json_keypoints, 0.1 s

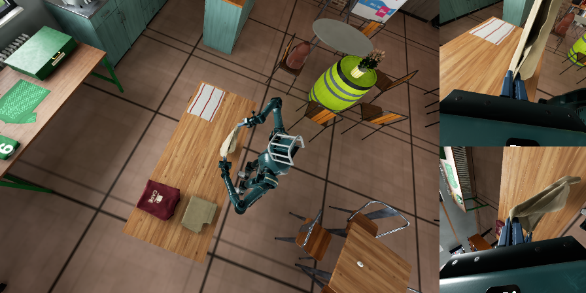R 436 -114 1374, 58 17 -79, -69 -42 -59, 3. L 437 113 1122, 26 -84 -48, -96 -29 -1, 4. Base. Camera 519 678 2724, 0 -37 -93, -92 -37 15
{"right": {"points": [366.1, -134.2, 1469.7, 443.9, -108.8, 1381.3, 428.2, -118.4, 1367.7]}, "left": {"points": [405.1, 213.1, 1179.8, 425.2, 109.1, 1122.3, 447.8, 116.0, 1122.5]}, "base": [0.0, 0.0, 0.000]}

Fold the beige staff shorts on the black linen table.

{"right": {"points": [367.1, -139.1, 1466.0, 445.0, -113.9, 1377.5, 430.8, -125.4, 1364.6]}, "left": {"points": [416.5, 223.0, 1198.2, 426.2, 121.2, 1134.2, 451.1, 126.5, 1134.5]}, "base": [-0.1, 0.2, 0.000]}
